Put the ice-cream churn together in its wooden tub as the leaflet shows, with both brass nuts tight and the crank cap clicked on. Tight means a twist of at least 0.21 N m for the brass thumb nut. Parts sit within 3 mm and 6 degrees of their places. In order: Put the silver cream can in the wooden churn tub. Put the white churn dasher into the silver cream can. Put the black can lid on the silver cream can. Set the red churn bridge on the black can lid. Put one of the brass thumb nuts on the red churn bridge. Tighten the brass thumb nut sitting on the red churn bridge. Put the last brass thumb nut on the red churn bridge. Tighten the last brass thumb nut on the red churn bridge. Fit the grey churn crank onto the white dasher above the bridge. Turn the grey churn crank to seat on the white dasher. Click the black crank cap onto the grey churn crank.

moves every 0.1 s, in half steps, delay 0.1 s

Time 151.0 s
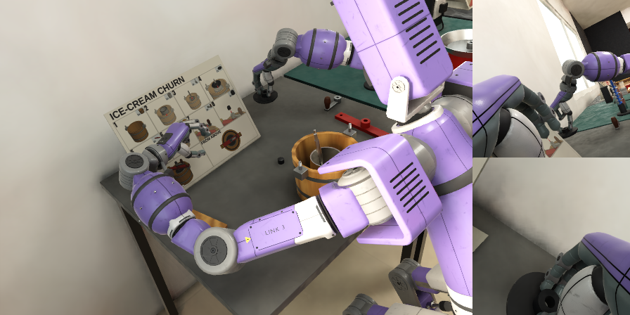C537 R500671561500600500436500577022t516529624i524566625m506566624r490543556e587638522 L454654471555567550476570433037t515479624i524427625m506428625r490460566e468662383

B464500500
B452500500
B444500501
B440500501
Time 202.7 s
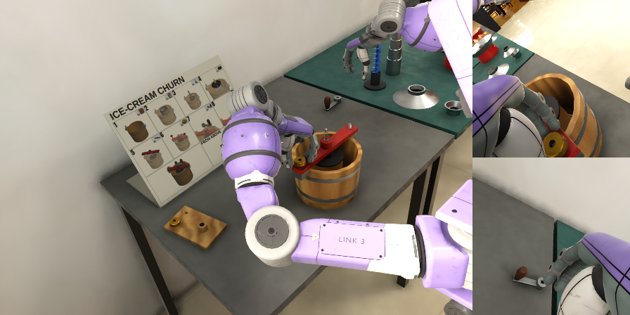C537 R571649533500600500458500591047t515516624i524577625m507578625r490540566e650625490 L514653440500600500412500452038t515480625i524427625m506426626r490460566e495637366

L500502500500464500500
L500500500500462500500e494492465
L500500500500462500500
L501498499501462499500
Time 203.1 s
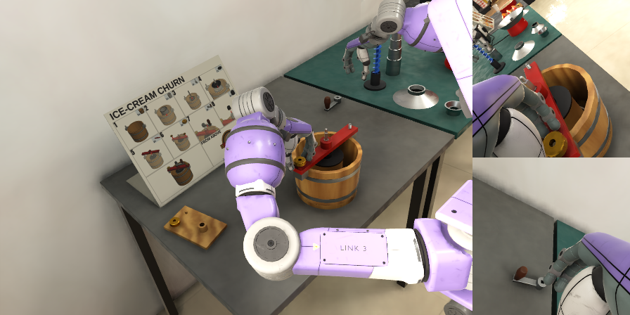C537 R571649533500600500458500591047t515516624i524577625m507578625r490540566e650626490 L514653440500600499429499430038t515480625i524427625m506426626r490460566e494636359

L501500499501464499500
L500500500500462500500
L500500500500462500500
L500500500500462500500
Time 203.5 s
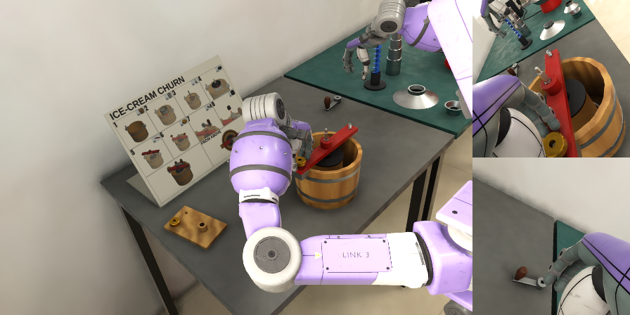C537 R571649533500600500458500591047t515516624i524577625m507578625r490540566e650626490 L514653439500600500454500411038t515480625i524427625m506426626r490460566e494636354

L500500497500462500500
L499500499500464500500
L500500500500464500500
L500498500500462500500
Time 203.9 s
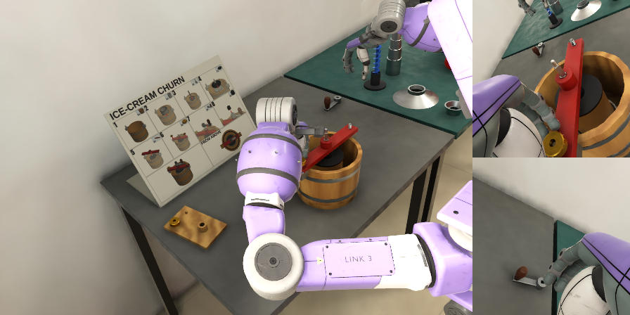C537 R571649533500600500458500591047t515516624i524577625m507578625r490540566e650626490 L514653439500600500476500403038t515480625i524427625m506426626r490460566e494635350

L500498500501462501500
L500500500501464501500e501488493
L503502500500464500500
L501500499500462500500
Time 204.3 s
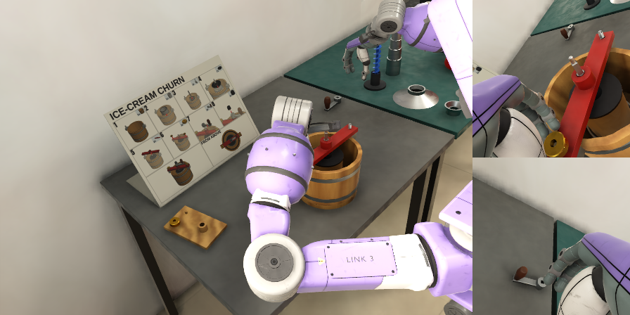C537 R571649533500600500458500591047t515516624i524577625m507578625r490540566e650625490 L514653439500600500504500400038t515480625i524427625m506426626r490460566e494632349

L500500500500462500500
L500500500500462500500
L501500501500462500500
L501500501500464500500
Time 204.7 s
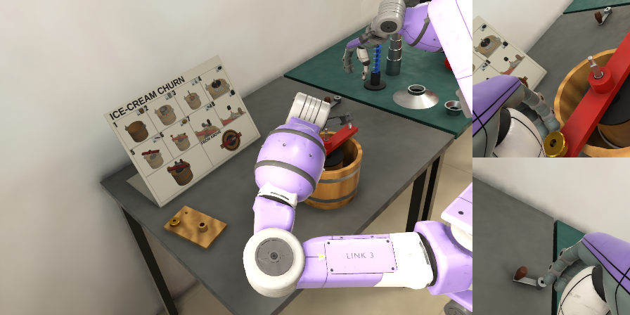C537 R571649533500600500458500591047t515516624i524577625m507578625r490540566e650625490 L515653439500600500532500405038t515480625i524427625m506426626r490460566e494631351

L500500500500464500500e502484518
L500500500500464500500
L500498500500462500500
L500500500500462500500
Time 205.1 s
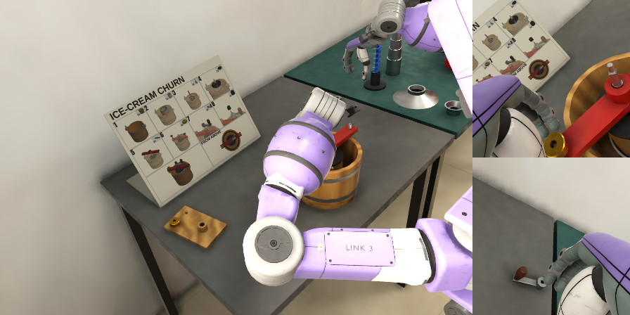C537 R571649533500600500458500591047t515516624i524577625m507578625r490540566e650625490 L515653439500600500556500417038t515480625i524427625m506426626r490460566e494628355

L500500500499464501500
L500500500499470501500
L500500500500478500500
hold
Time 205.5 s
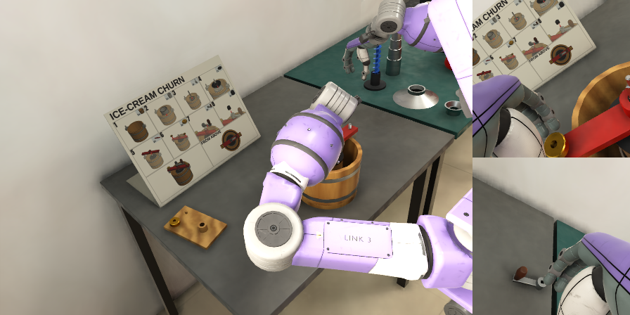C537 R571649533500600500458500591047t515516624i524577625m507578625r490540566e650625490 L515653439500600500573500432038t515480625i524427625m506426626r490460566e495627360

L500500500500496500500
hold
hold
Lt500496500i500503500m500503500
Lt500491500i500509500m500509500
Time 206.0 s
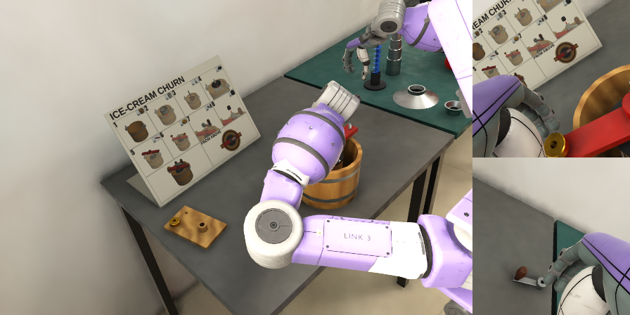C537 R571649533500600500458500591047t515516624i524577625m507578625r490540566e650625490 L515653439500600500575500433038t515480625i524427625m506426626r490460566e495627361

L500502500t500495499i500503499m500503499
Lt501481495i499509498m500509497r500500498
Lt500496500i500504500m500504500r500500501
Lt500503501i500502501r500500501
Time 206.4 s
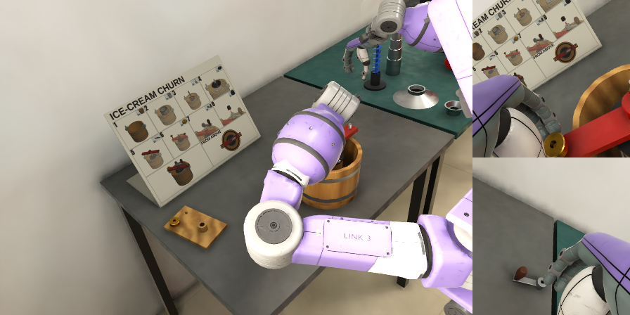C537 R571649533500600500458500591047t515516624i524577625m507578625r490540566e650625490 L515653439500600500574500433022t515471624i524434625m506435624r490460565e495627361

Lt501493498i499502499m500501499r500500501
L500502500t502475491i498510497m500508496r500500497
Lt504464484i498515494m499513493
Lr500500497
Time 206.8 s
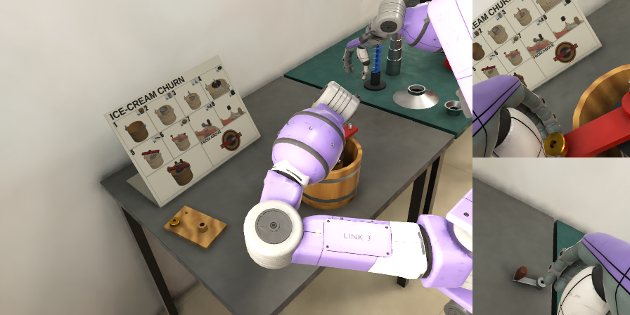C537 R571649533500600500458500591047t515516624i524577625m507578625r490540566e650625490 L515653439500600500574500433020t516471624i523435625m506436624r490460565e495627361

Lt503466485i498517494m499515494r500500497
Lt503468486m500514494r500500497
Lt503469487i498516495m500513495r500500497
Lt502471488i498514495m500511495r500500497
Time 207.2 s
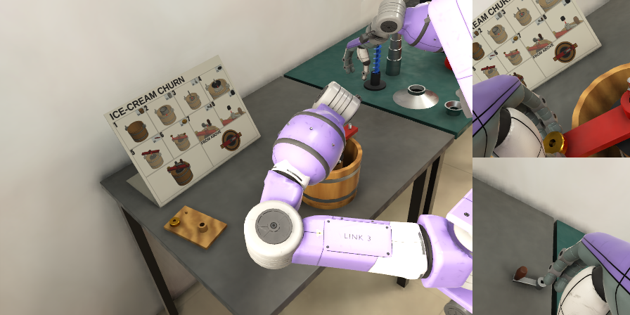C537 R571649533500600500458500591047t515516624i524577625m507578625r490540566e650625490 L515653439500600500574500433018t516470624i524435625m505437624r490460561e495627361

Lt502473490i498513496m500510496
Lt502476491i497511496m500509496r500499497
Lt502477492i498511497m500508497
Lt501478492i498510497
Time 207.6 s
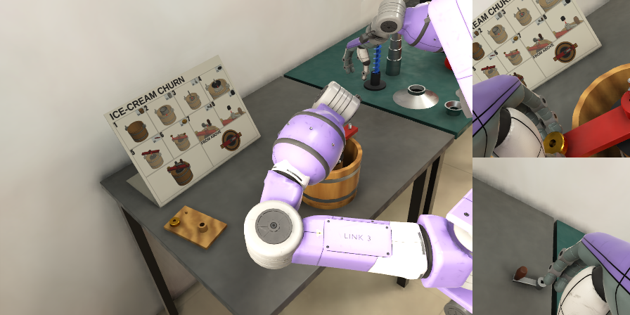C537 R571649533500600500458500591047t515516624i524577625m507578625r490540566e650625490 L515653439500600500574500433019t515470624i524435625m506437624r490459557e495627361

Lt501479493m500507497r500499499
L499500501500502500500
L499500501500512500500r500498499
L497500500500522500500t502477492m500508497
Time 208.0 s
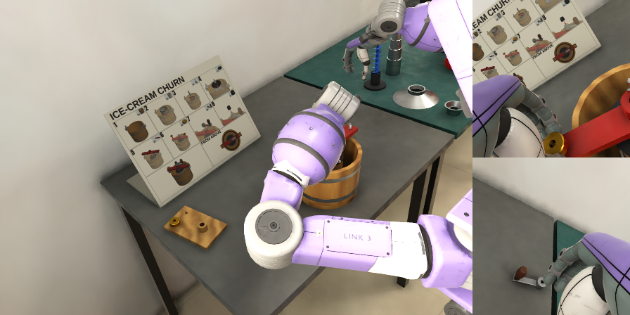C537 R571649533500600500458500591047t515516624i524577625m507578625r490540566e650625490 L515653439500600500571500429019t515471624i524435625m505437624r490457556e495627360

L497500500500536500500
L497500500500546500500e498504466
L500500500500550500500
L500500500500552500500
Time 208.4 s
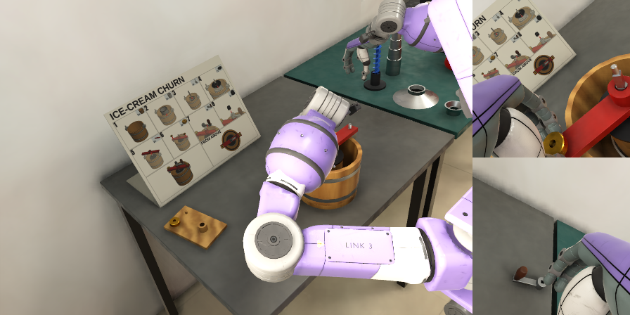C537 R571649533500600500458500591047t515516624i524577625m507578625r490540566e650626490 L515653439500600500548500412019t515470624i524435625m506437624r490457555e494629353

L500500500500552500500
L500500500500552500500
L500500500501550499500
L500500500501550499500
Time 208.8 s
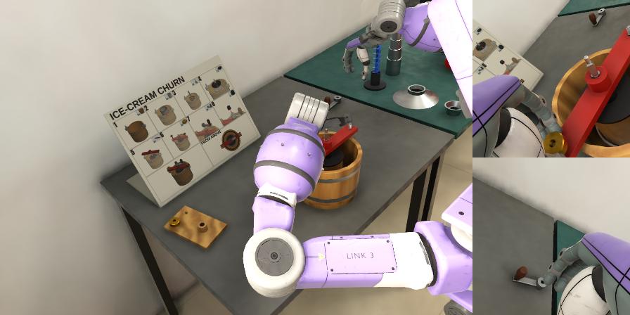C537 R571649533500600500458500591047t515516624i524577625m507578625r490540566e650626490 L515653439500600500512500401019t515470624i524435625m505437624r490457555e494632349

L500500500500550500500
L500500500500552500500
L500502500500552500500
L500502500500552500500i498512496m500509496e501502517
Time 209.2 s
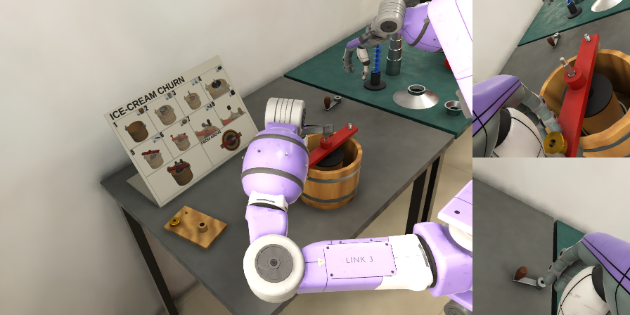C537 R571649533500600500458500591047t515516624i524577625m507578625r490540566e650626490 L514653439500600500475500403019t515470624i524435625m505436624r490457555e494635350

L500500500499550501500
L500500500500550500500
L500500500500552500500
L500500500500552500500t502477492
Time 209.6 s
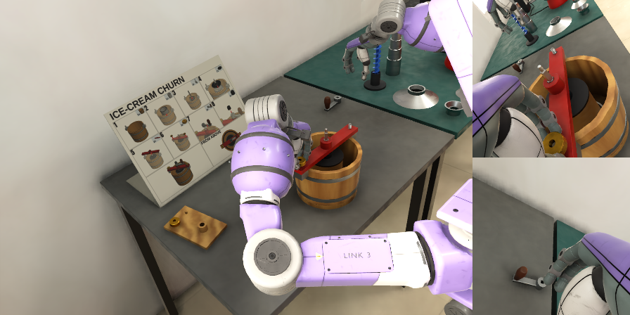C537 R571649533500600500458500591047t515516624i524577625m507578625r490540566e650625490 L514653439500600500441500419019t515470624i523435625m505436624r490457555e494636355

L501500499499550501500m500510496
L501500499499548501500t502476491
L501500499500540500500i498513496
L501500499500528500500
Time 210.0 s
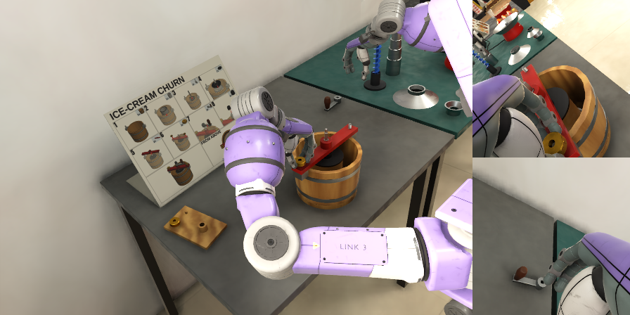C537 R571649533500600500458500591047t515516624i524577625m507578625r490540566e650625490 L514653439500600500417500444019t514470624i523435625m505436624r490457555e495637363

L501500499499516501500
hold
hold
Lt502482494i499509497m500508497
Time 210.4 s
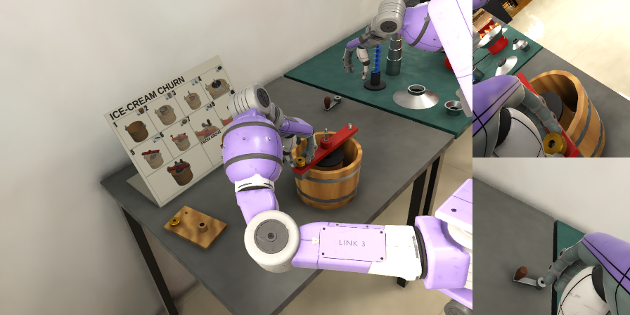C537 R571649533500600500458500591047t515516624i524577625m507578625r490540566e650625490 L515653439500600500413500451021t514472624i523434625m505436624r490457555e495637365

Lt501494498i500503499m500503499
Lt500501500i500499500m500499500
Lt500501500i500499500
Lt500501500i500498500m500498500
L499500499t500501500i500498500m500498500
Lt501506500i500494500m500494500r500501502
Lt501508500i500494500m501491500r500501505
Lr500501505
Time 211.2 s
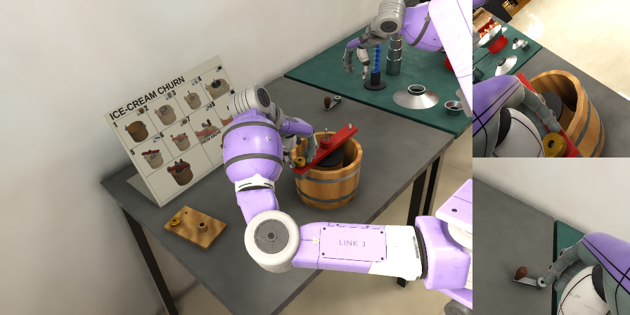C537 R571649533500600500458500591047t515516624i524577625m507578625r490540566e650625490 L514653439500600500413500450036t514479624i523428625m506427625r490458559e495637365

Lm501497501r500501505
Lr500501505
Lr500501504
Lr500501503
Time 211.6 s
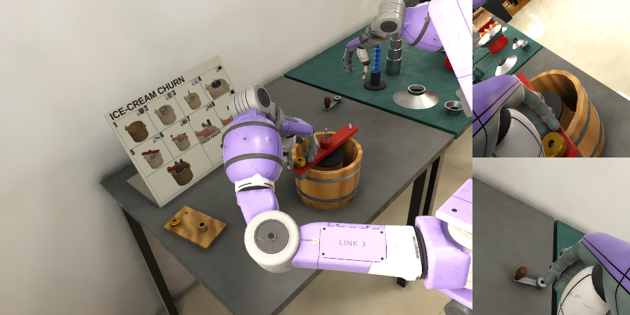C537 R571649533500600500458500591047t515516624i524577625m507578625r490540566e650625490 L514653439500600500413500450039t515481624i523427625m506426625r490459564e495637365

Li500499501r500501502
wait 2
L500500500500486500500e497492486
L500500500500472500500
L501500499501456499500
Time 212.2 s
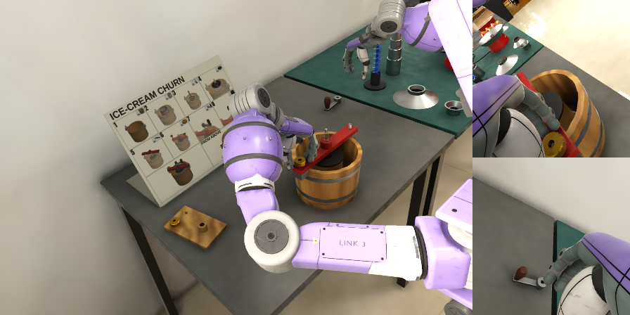C537 R571649533500600500458500591047t515516624i524577625m507578625r490540566e650626490 L514653439499600500417499444040t515481624i523426626m506426626r490460566e495636362

L500498500501442499500
L500500500500438500500
L500500500500436500500t500500501
L500500500500436500500
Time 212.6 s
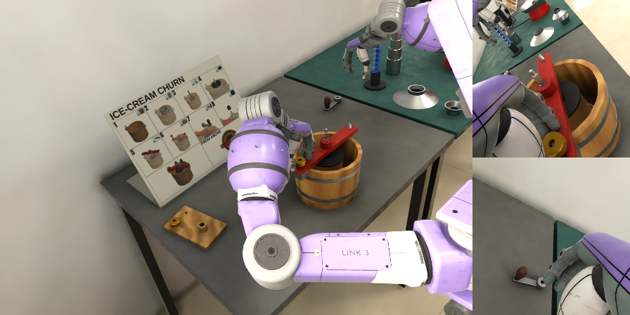C537 R571649533500600500458500591047t515516624i524577625m507578625r490540566e650625490 L515653439500600499446499416040t515481624i523426626m506426626r490460566e494635353

L501498499500436500500e500484467
L501500499501436499500
L500498500503436500500
L501500501500436500500
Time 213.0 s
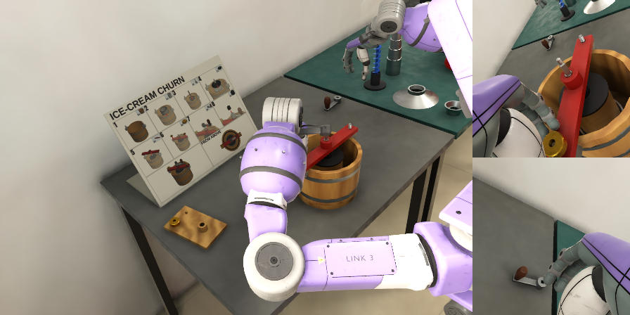C537 R571649533500600500458500591047t515516624i524577625m507578625r490540566e650626490 L515653439500600500491500400040t515481625i523426626m506426626r490460566e494632348

L501500501500436500500
L500500500500438500500
L500500500500436500500
L500500500500436500500e503478535
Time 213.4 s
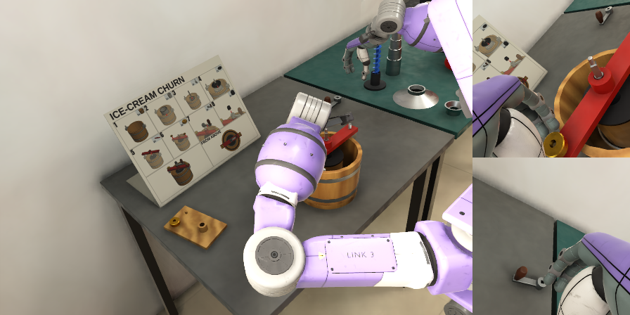C537 R571649533500600500458500591047t515516624i524577625m507578625r490540566e650626490 L514653439500600500543500410040t515481625i523426626m506426626r490460566e494630352

L501500501500436500500
L500500500500436500500
L500502500500438500500
L500500500500450500500e510472542
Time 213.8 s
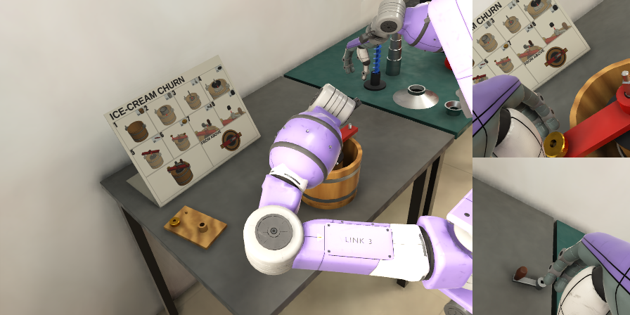C537 R571649533500600500458500591047t515516624i524577625m507578625r490540566e650625490 L514653439500600501579500438040t515481625i523426626m506426626r490460566e495626362

L501500501499462501500e511464526
L500498500499480501500
hold
hold
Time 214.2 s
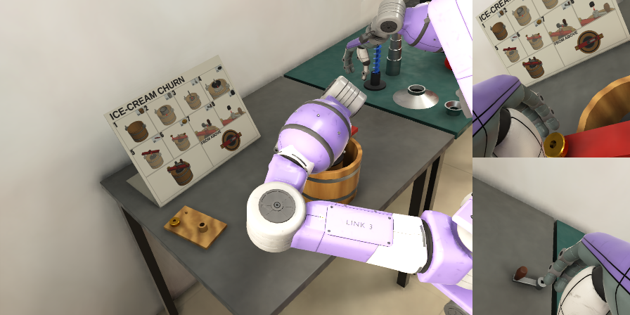C537 R571649533500600500458500591047t515516624i524577625m507578625r490540566e650626490 L515653439500600500588500453040t515481625i523426626m506426626r490460566e497621365

hold
Lt500496500i500504500m500503500
L501500501t500491500i500510500m500509500e503486497
Lt501495499i500503499m500502499
Lt502481495i499509497m500509497r500500498
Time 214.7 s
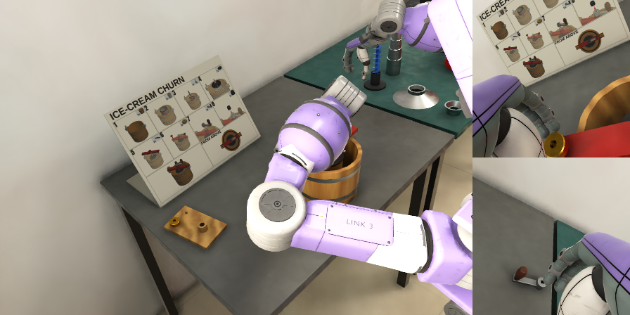C537 R571649533500600500458500591047t515516624i524577625m507578625r490540566e650625490 L515653439499600500588500453028t515475625i523432626m506431626r490460566e497619365

Lt500496500i500505500m500504500r499500500
L500500500t500503501i501502501m500503501r500500501
Lt500496499i501500500m500500501r500500501
Lt502478492i499507496m499507496r500500498
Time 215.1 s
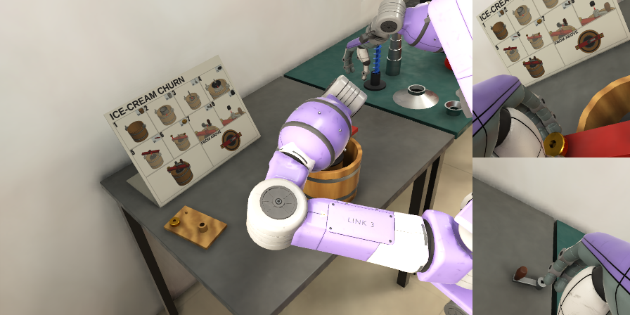C537 R571649533500600500458500591047t515516624i524577625m507578625r490540566e650625490 L515653439500600500588500453023t515473624i524434626m506435625r490460566e497619365

Lt504465485i498515494m499514493r500500497
Li498515495m499514493r500500497
L497498500501498499500t504466484i497517494m500515493r500500497
Lr500500497
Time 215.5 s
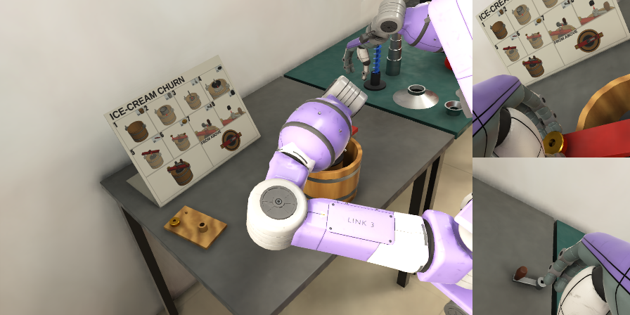C537 R571649533500600500458500591047t515516624i524577625m507578625r490540566e650625490 L515653439500600500588500453018t515469623i524435624m506437624r490460563e497620365

L497498500500500500500t503468486i497516495m500513494r500500497
Lt503470487i498515495r500499497
Lt503472488i498514495m499512495r500499497
Lt502475490i498512496m500510496r500499497
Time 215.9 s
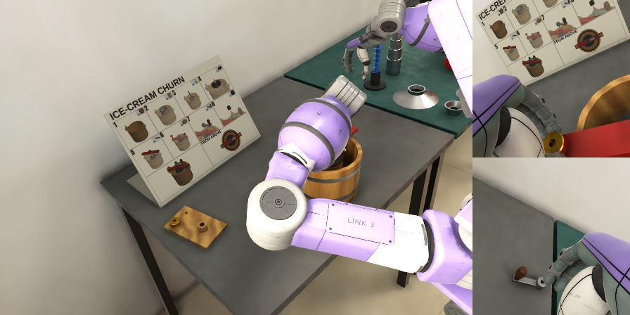C537 R571649533500600500458500591047t515516624i524577625m507578625r490540566e650625490 L515653439500600500588500453019t515469623i524435624m506437624r490459558e497620365

L499500501500508500500t502476491m500509497r500499498
L497500500500520500500t502477492i499511497
L497500500500534500500r500499499
L499500501500544500500t501478492i499510497m500508497r500499499
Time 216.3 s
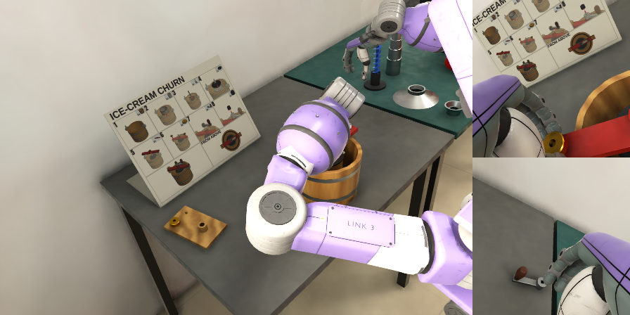C537 R571649533500600500458500591047t515516624i524577625m507578625r490540566e650625490 L515653439500600499581500441019t516470624i524435625m506436624r490458557e496621361

L499500501500548500500
L499500501503548500500
L499500501501548499500
L499498501500548500500e495510463
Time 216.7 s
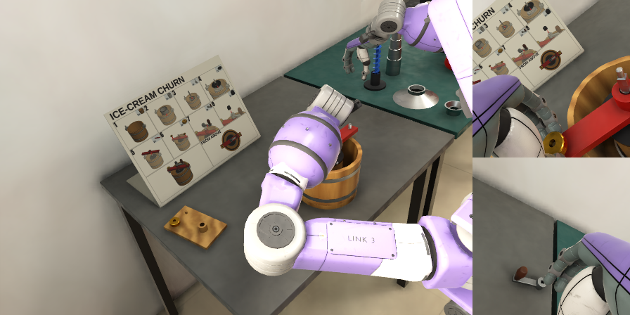C537 R571649533500600500458500591047t515516624i524577625m507578625r490540566e650625490 L515653439500600500556500417019t515470623i524435625m506436624r490457556e495625354

L499498501500548500500
L499500501500548500500
L499500501501548499500
L500498500501548499500
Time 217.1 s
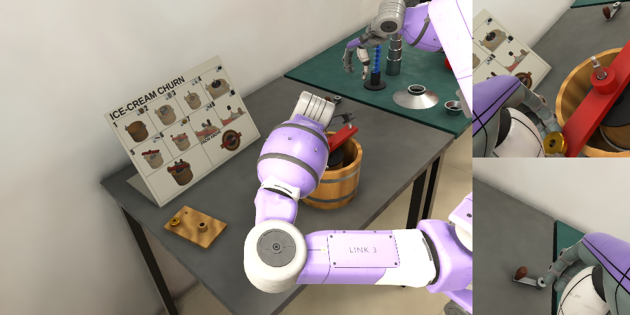C537 R571649533500600500458500591047t515516624i524577625m507578625r490540566e650625490 L515653439500600500523500403019t515470624i524435625m506436624r490457556e494627348

L499498501500548500500
L499500501500548500500t501481494i498509498m500508497
L500500503500548500500t501484495i498507498m500506497
L500500503500548500500t501482494i498509498m500507497e499506504
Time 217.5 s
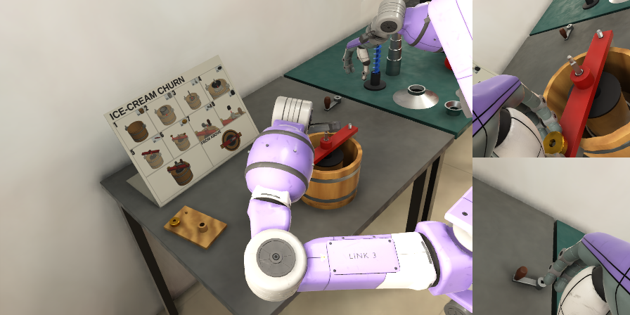C537 R571649533500600500458500591047t515516624i524577625m507578625r490540566e650625490 L514653439500600500488500401019t515470624i524435625m506436624r490457556e494630348

L499500501500548500500t501479492i498510497m500508496
L500500500500548500500t502477491m500509496
L500500500500548500500t502473491i498514496m500512496
L499500501500548500500t502472489i498515495m499513495
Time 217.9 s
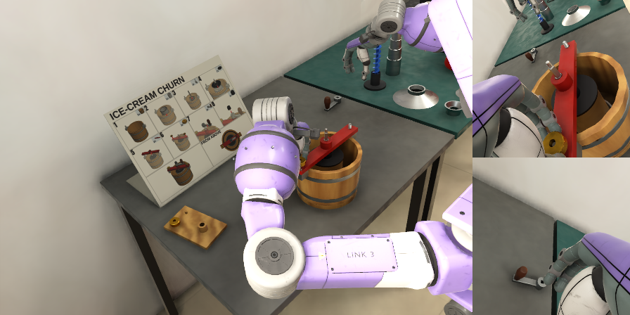C537 R571649533500600500458500591047t515516624i524577625m507578625r490540566e650625490 L514653439500600500454500411019t515470623i523435625m506436624r490457556e494631351

L500500503499548499500
L500500503499548499500t501477492i498513496m499511496
L499500501500548500500t501476491e503498532
L500500500499546501500t501477492
